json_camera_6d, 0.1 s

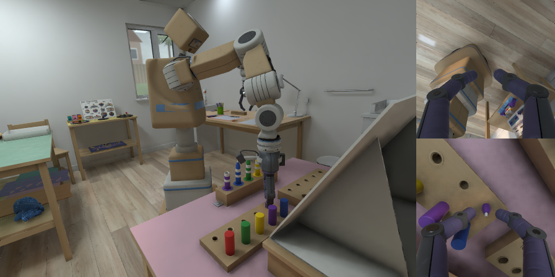R 170 170 580, 6 97 25, 15 -26 95, 27, tips 0 -22 146, 0 22 147. L 261 -199 1370, 6 97 25, 91 5 -41, 23, tips 0 20 146, 0 -20 147. Base. Camera 364, -6 -97 -25
{"right": {"position": [0.170, 0.170, 0.580], "rotation": [-0.986, 0.020, 0.164, 0.153, -0.259, 0.954], "gripper": 0.027, "thumb": [0.000, -0.022, 0.146], "index": [0.000, 0.022, 0.147]}, "left": {"position": [0.261, -0.199, 1.370], "rotation": [0.408, -0.255, 0.876, 0.911, 0.049, -0.410], "gripper": 0.023, "thumb": [0.000, 0.020, 0.146], "index": [0.000, -0.020, 0.147]}, "base": [0.000, 0.000, 0.000]}

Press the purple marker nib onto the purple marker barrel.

{"right": {"position": [0.171, 0.183, 0.583], "rotation": [-0.986, 0.022, 0.165, 0.154, -0.258, 0.954], "gripper": 0.016, "thumb": [0.000, -0.016, 0.146], "index": [0.000, 0.017, 0.146]}, "left": {"position": [0.260, -0.199, 1.370], "rotation": [0.408, -0.254, 0.877, 0.911, 0.049, -0.410], "gripper": 0.023, "thumb": [0.000, 0.020, 0.146], "index": [0.000, -0.020, 0.147]}, "base": [0.000, 0.000, 0.000]}
